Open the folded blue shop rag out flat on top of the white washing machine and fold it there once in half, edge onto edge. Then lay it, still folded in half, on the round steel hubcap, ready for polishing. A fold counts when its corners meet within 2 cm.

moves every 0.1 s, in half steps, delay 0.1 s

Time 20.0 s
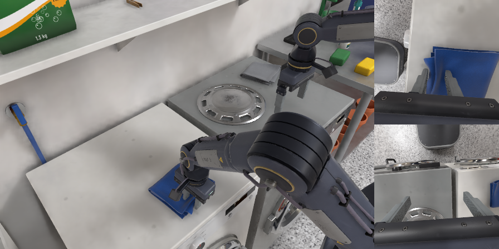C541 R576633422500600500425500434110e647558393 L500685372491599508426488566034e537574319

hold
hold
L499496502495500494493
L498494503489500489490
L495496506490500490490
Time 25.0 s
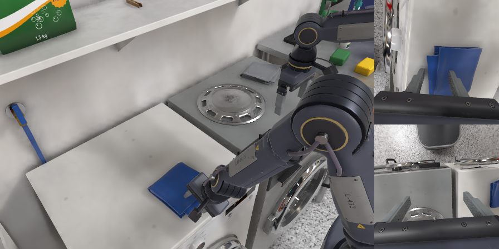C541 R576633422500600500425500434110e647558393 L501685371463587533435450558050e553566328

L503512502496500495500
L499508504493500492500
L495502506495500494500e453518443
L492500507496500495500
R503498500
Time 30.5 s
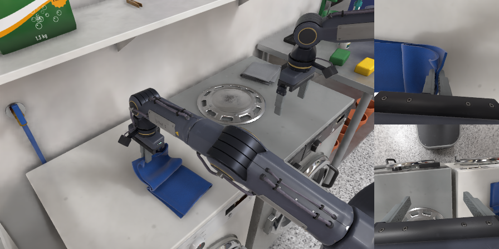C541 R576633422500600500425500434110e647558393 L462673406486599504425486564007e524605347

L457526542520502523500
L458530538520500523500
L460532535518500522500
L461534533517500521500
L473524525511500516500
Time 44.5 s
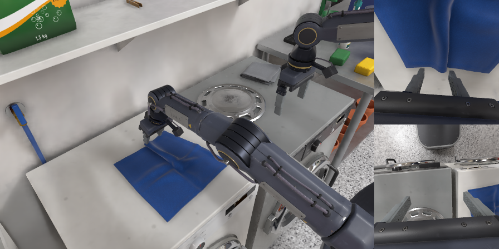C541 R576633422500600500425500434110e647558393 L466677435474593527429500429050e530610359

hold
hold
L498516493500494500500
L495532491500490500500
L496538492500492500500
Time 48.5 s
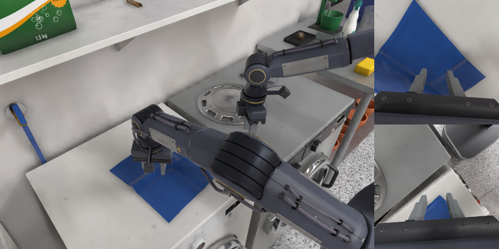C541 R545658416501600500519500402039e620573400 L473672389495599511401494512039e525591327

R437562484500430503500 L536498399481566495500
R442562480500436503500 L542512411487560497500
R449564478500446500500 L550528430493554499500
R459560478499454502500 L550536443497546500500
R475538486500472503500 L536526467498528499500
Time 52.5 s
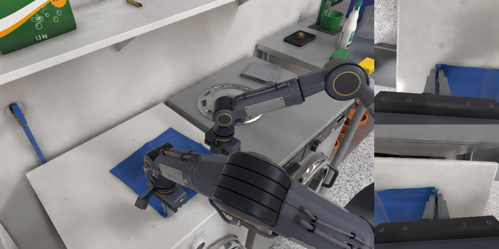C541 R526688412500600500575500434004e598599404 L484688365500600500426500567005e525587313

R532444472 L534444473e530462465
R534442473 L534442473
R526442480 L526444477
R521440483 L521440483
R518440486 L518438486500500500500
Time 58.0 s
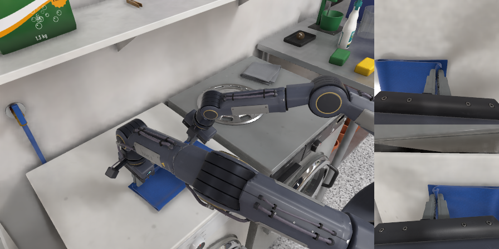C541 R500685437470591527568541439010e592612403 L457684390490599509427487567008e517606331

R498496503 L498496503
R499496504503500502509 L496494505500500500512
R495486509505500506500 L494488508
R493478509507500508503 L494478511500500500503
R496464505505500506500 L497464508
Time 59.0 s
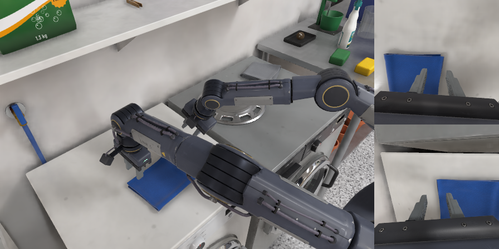C541 R499671437467589530567545441039e594605402 L457670391490599509427486567040e520601332

hold
hold
R506502495490524513504 L517478475498500499500
R510504490480550525500 L531458451497500498500e510458452
R515506487475562532500 L538446435495500496500
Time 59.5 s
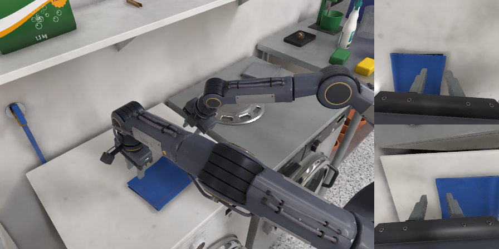C541 R500672436465589529553545428039e596601401 L460667386491599508427488567040e521596327

R514508485475562532503 L538450435496500495500
R513510487475562532500 L537452440496500495500
R513508487474564533500e503476464 L537450440496500495500
R514506488475562532500 L537452440495500494500
R514508488475564532500 L538450438494500495500
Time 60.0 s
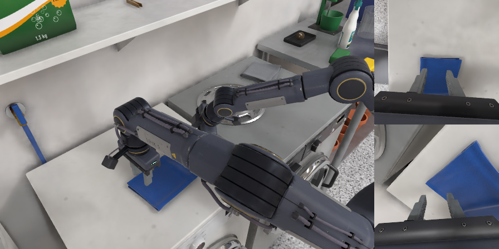C541 R503674433457584532493533406042e598594394 L468655371495600505426493567040e527584314

R513510487475562532500 L537452440494500495500
R513508487475562532503 L537450440496500495500
R513508487475562532500 L535450439495500494500
R511508489478560531500 L534454443
R509504495487538520500 L523472464497500498500
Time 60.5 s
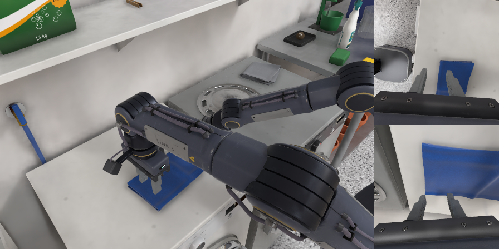C541 R505677430454579540439504421045e596592381 L477643355499600501426499567040e537574304

R505500496494516508500 L512486484
hold
hold
R503498500
L503498500
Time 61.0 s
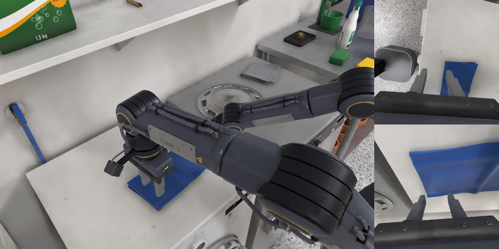C541 R505677430454579541433500426045e596593379 L478641353499600500426500568040e538573303

hold
hold
hold
hold
hold
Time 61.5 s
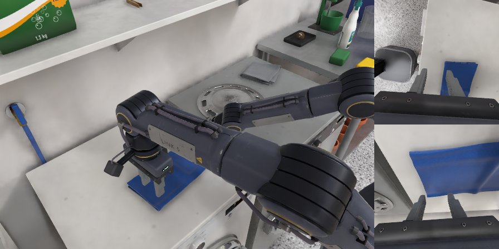C541 R505677430454579541433500425045e596593379 L478641353499600500426500567040e538573303

L503498502
hold
hold
hold
R504522498494500495500
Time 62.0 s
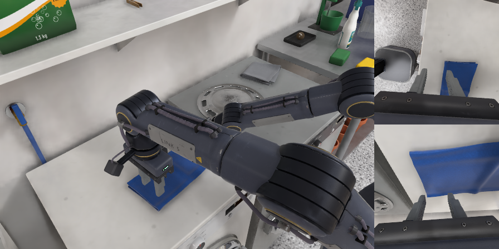C541 R505677430454579541433500425045e596593379 L478641354499600500426500567040e538573303

R506544495490500490500
R505550496 L503498500
R502538497497500498500
R503522500
R504506501500500500500
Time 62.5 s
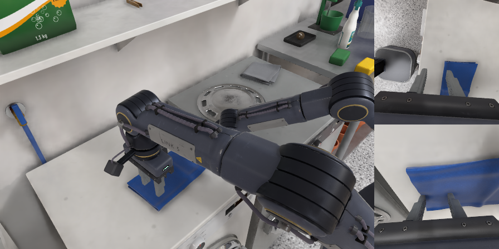C541 R506686429458583537433499426045e594597382 L478641354499600500426500568040e538573303

hold
hold
R503500500500500500490
R503500500500500500490
R503502500500500500490
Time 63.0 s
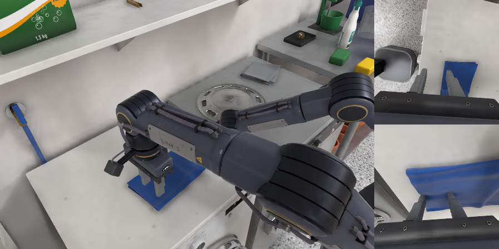C541 R506686429458583537433499425045e593598382 L478641354499600500426500568040e538573303

hold
R504500501500500500490
R504500501498500499490
R504502501498500499490
R504502501500500500490
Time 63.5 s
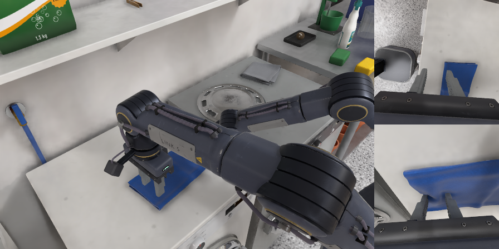C541 R506686429458583537433499425035e593598382 L478641354499600500426500567040e538573303

hold
hold
hold
R503500500500500500490
R503500500500500500490
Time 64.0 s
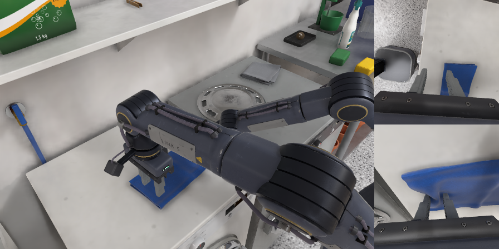C541 R506686429457583537434499425020e593598382 L478641354499600500426500568040e538573303

R503500500500500500490
R504502501500500500492
R504502501500500500494
R504502501498502499495
hold
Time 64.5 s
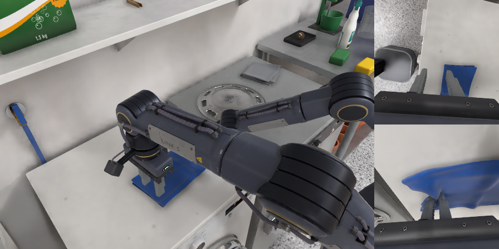C541 R506686429457583537433499425009e593597382 L478641354499600500426500568040e538573303

R503502500501500498500
hold
R503502500500500500500
hold
hold
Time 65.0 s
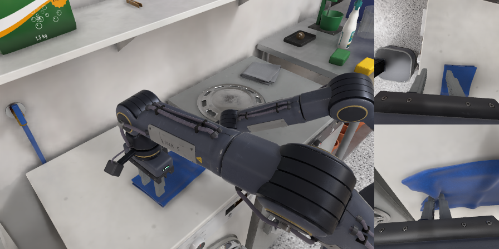C541 R506686429458583537433499426009e593598382 L478641354499600500426500568040e538573303

R514474518500498500500
R523448536500496500500
R531436552500496500500
R533444556500494500500
R535456560500492500500
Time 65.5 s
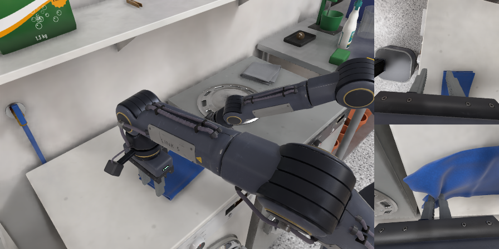C541 R511676438457583536436499423008e599590389 L478641354499600500426500568040e538573303

R538462565500492500500
R542468570500492500500
R540472569500492500500
R542476573500492500500
R542480570500494500500
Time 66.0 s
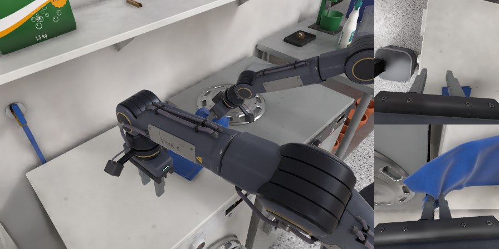C541 R520668455454583533441500419008e609584404 L478641354499600500426500568040e538573303

R543486574500494500500
R542490576500494500500
R542496576500494500500
R542494576
R543496574500496500500
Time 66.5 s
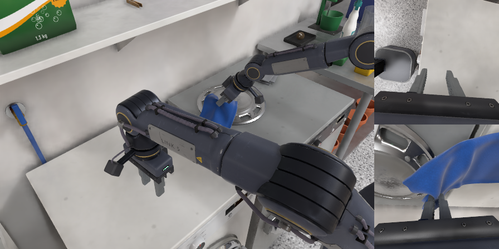C541 R530667475453583531445500417008e618584418 L478641354499600500426500568040e538573303

R542496573500494500500
R543496574500494503500
R543498574500494503500
R543500574
R543504574500496500500
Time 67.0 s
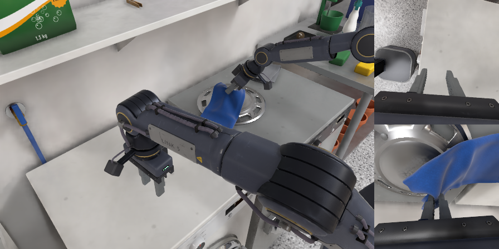C541 R541666494451583528449499414008e627589431 L478641354499600500426500568040e538573303

R542508573
R542512573500498500500
R540516572500498500500
R539516571
R535520563502498501500
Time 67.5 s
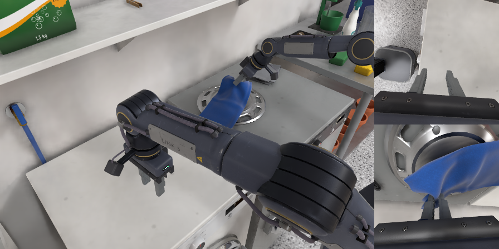C541 R551670513451583527450499413008e632600442 L478641354499600500426500568040e538573303

R531524552
R525528540500498500500
R519534530
R514538524
R512536520
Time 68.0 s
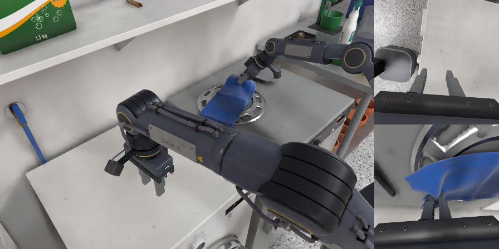C541 R556677523451583527452499412008e633609447 L478641354499600500426500568040e538573303

R510524513
hold
hold
hold
hold
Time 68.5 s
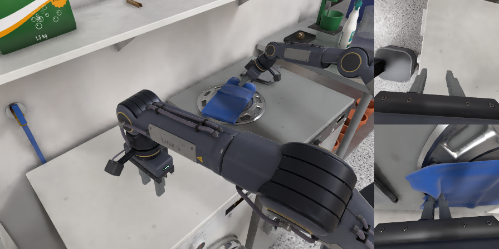C541 R557681525451583527451499413008e633614448 L478641354499600500426500568040e538573303

R502498497
R501498496
hold
hold
hold
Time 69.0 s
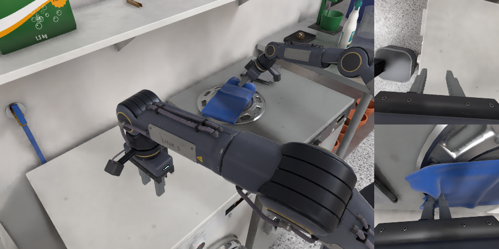C541 R557681525451583527451500413008e633613448 L478641354499600500426500568040e538573303

R503498500500500500531
R504498501500500500533
R504496501
R507492501500500500527
R510484497
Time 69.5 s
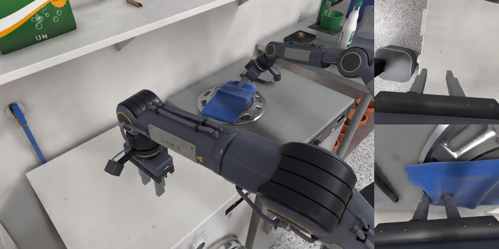C541 R558681525451583527451500413043e633614448 L478641354499600500426500568040e538573303

R515474494
R520460490
R522450484
R527434478
R535426469500500500504
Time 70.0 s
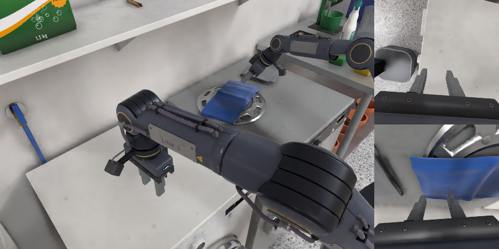C541 R562670522451583527451500413043e638602446 L478641354499600500426500568040e538573303

R545430452496500495500
R556440435493500487500
R563446422489500484500
R567448418491498483500
R568448416491498483497
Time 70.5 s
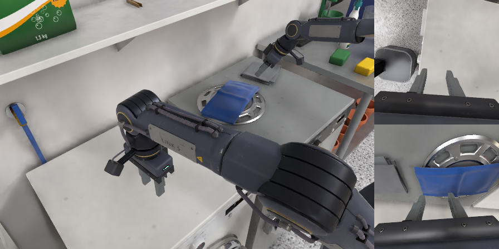C541 R576655506459588523451500413047e649581435 L478641354499600500426500568040e538573303

R567450418491500483500
R568448416489500484500
R563454422489500484500
R542470449493500489500
hold
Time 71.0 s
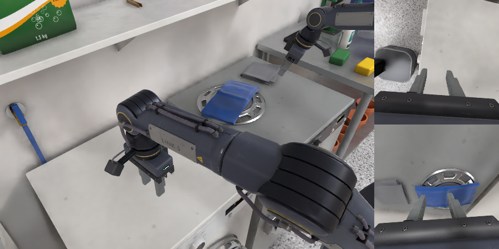C541 R590644488470594517451500413044e658569423 L478641354499600500426500568040e538573303

hold
R500500500498500499500
hold
hold
hold
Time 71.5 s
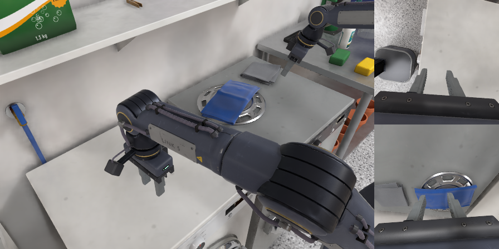C541 R591643487471594516451499413044e659568422 L478641354499600500426500568040e538573303

hold
hold
hold
hold
hold
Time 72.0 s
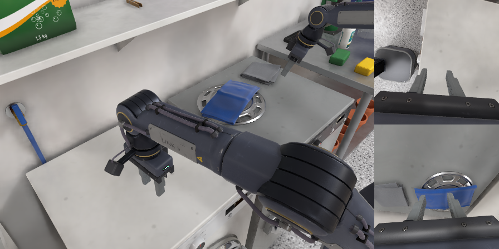C541 R591643487471594515451499413044e659568422 L478641354499600500426500568040e538573303

hold
hold
hold
hold
hold
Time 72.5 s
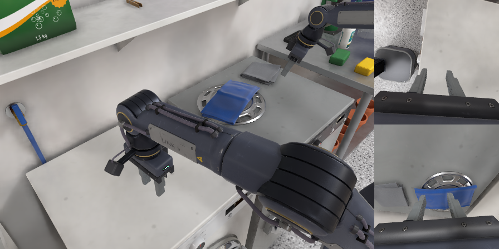C541 R591643487471594515451499413044e659568422 L478641354499600500426500568040e538573303

hold
hold
hold
hold
hold
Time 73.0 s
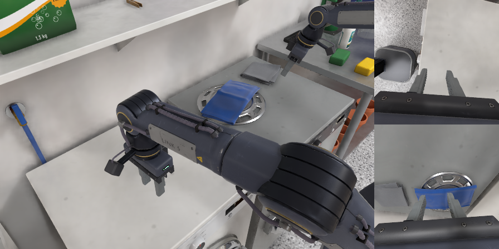C541 R591643487471594515451499413044e659568422 L478641354499600500426500568040e538573303

done
